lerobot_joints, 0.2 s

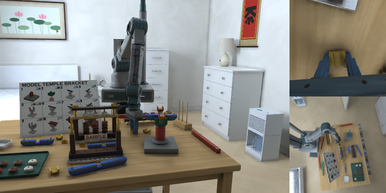R joints -21 50 -11 118 33 15 43, 479 85 774, 0 0 -100, -88 -48 0, 31. Torso joints 560. Base. Camera 1716 80 1217, -98 5 -20, 5 100 1
{"j1.pos": -20.9, "j2.pos": 49.9, "j3.pos": -11.0, "j4.pos": 117.8, "j5.pos": 33.4, "j6.pos": 15.3, "j7.pos": 42.6, "grip.pos": 28, "t1.pos": 559.8, "forward.pos": 0.0, "left.pos": 0.0, "turn_left.pos": 0.0}

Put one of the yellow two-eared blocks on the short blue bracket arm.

{"j1.pos": -22.0, "j2.pos": 48.1, "j3.pos": -12.2, "j4.pos": 118.4, "j5.pos": 33.0, "j6.pos": 16.8, "j7.pos": 43.2, "grip.pos": 23, "t1.pos": 559.9, "forward.pos": 0.0, "left.pos": 0.0, "turn_left.pos": 0.0}
